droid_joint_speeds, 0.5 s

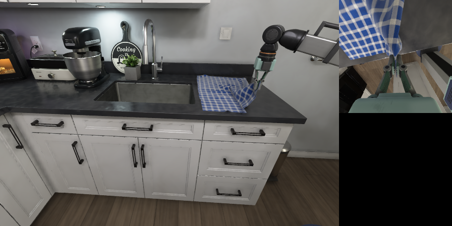R joints -54 102 75 75 -2 -101 66, 412 479 1049, 3 0 -100, -22 -98 -1, 2. Torso joints 656. Base. Camera -342 863 1314, 87 5 -50, 6 -100 1

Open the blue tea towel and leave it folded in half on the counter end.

[0.10, -0.14, -0.072, -0.072, 0.01, 0.14, -0.36, 0.96, 0.000, 0.000, 0.000, 0.000]
